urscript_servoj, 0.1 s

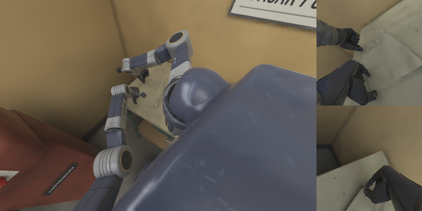R joints 56 90 -120 70 60 -72 90, 503 -519 894, -22 -9 -97, 39 -92 -1, 0, tips 15 39 123, 17 55 125, 6 44 65, -10 42 58, -21 41 53. L joints -59 64 22 24 -9 -50 -20, 444 -358 877, 2 -1 -100, -42 91 -1, 26, tips 15 -19 124, 15 -75 125, 6 -44 75, -10 -40 66, -21 -39 60. Torso joints 614. Camera 73 -63 1464, 31 -47 -83, -84 -55 0
servoj([0.9776, 1.5692, -2.0866, 1.2169, 1.0462, -1.2639, 1.5736]) # right
rq_move(255) # right
set_thumb([0.015, 0.039, 0.123]) # right
set_index([0.017, 0.055, 0.125]) # right
set_middle([0.006, 0.044, 0.065]) # right
set_ring([-0.010, 0.042, 0.058]) # right
set_little([-0.021, 0.041, 0.053]) # right
servoj([-1.0343, 1.1091, 0.3868, 0.4261, -0.1502, -0.8684, -0.3449]) # left
rq_move(187) # left
set_thumb([0.015, -0.019, 0.124]) # left
set_index([0.015, -0.075, 0.125]) # left
set_middle([0.006, -0.044, 0.075]) # left
set_ring([-0.010, -0.040, 0.066]) # left
set_little([-0.021, -0.039, 0.060]) # left
set_torso([0.614])

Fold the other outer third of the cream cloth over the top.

servoj([0.9771, 1.5685, -2.0866, 1.2154, 1.0464, -1.2635, 1.5729]) # right
set_thumb([0.015, 0.043, 0.122]) # right
set_index([0.017, 0.051, 0.124]) # right
set_ring([-0.010, 0.042, 0.057]) # right
servoj([-1.0316, 1.1090, 0.3857, 0.4073, -0.1496, -0.8501, -0.3445]) # left
set_thumb([0.015, -0.018, 0.124]) # left
